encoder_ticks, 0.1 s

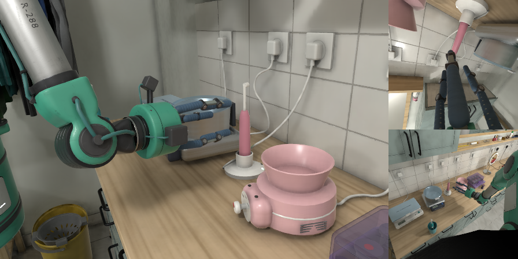R joints 5 9 50 99 -69 -75 137, 708 208 176, 50 86 -12, -45 13 -89, 58. Torso joints 110. Camera 880 -399 388, -33 87 -35, 94 33 -7
2104,2155,2621,3175,1268,1200,3603,58,110

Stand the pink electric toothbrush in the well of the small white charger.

done
